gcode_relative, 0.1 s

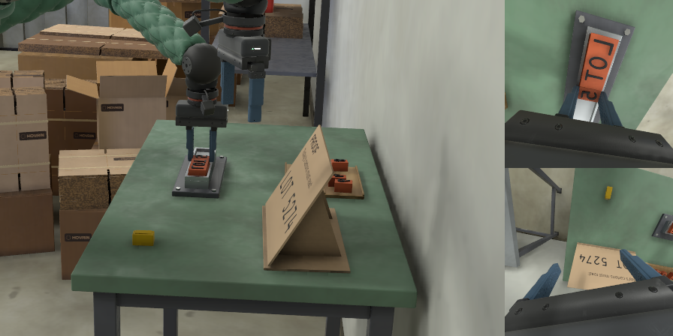R 622 -401 279, 0 0 -100, 0 100 0, 110. L 706 19 55, 1 1 -100, -91 42 0, 36. Camera 98 -1664 625, 38 87 -32, 92 -39 4

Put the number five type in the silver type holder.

T1 G91 G1 X0.0 Y-0.1 Z0.0
T2 G91 G1 X-0.6 Y-0.8 Z-0.2 A0.1 B0.1 C0.0 S54.8
